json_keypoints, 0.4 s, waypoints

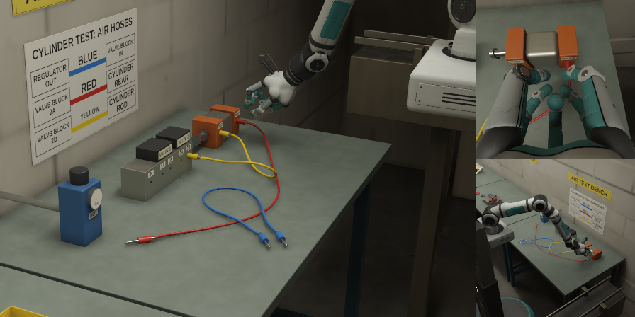R 678 -354 101, 68 -4 -73, -64 -52 -57, 26, tips 0 -28 146, 27 -9 147, 9 12 147, 12 -17 93, -13 -5 147. Base. Camera -55 1714 826, 33 -87 -37, -93 -37 3
{"arm": {"points": [595.8, -349.3, 188.8, 692.6, -342.4, 114.6, 662.9, -366.3, 88.1], "thumb": [0.0, -28.0, 146.2], "index": [27.1, -8.9, 146.9], "middle": [8.6, 11.8, 146.8], "ring": [12.2, -17.0, 93.3], "little": [-13.3, -4.5, 146.8]}, "base": [0.0, 0.0, 0.000]}

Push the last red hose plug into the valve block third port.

{"arm": {"points": [610.3, -193.2, 240.9, 676.3, -177.1, 139.3, 646.0, -209.4, 125.1], "thumb": [0.0, -28.1, 146.3], "index": [27.3, -8.8, 146.8], "middle": [9.0, 11.5, 146.1], "ring": [12.2, -16.9, 93.2], "little": [-13.8, -5.2, 146.0]}}
